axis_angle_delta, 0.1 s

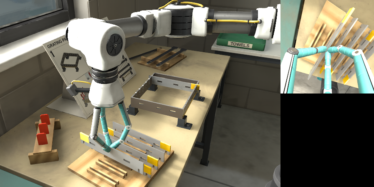R 478 215 91, 0 1 -100, -13 -99 0, 0, tips 0 -7 198, 2 3 198, -2 3 197. Base. Camera 160 676 569, 39 -78 -49, -90 -45 0

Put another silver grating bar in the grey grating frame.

position: -0.1 -1.5 4.3; rotation: -0.03 0.09 -1.00 5.5; gripper: 5.3; thumb: 0.0 3.1 -1.5; index: -3.5 -2.3 -2.3; middle: 3.4 -2.2 -2.2
base: 0.0 0.0 0.0
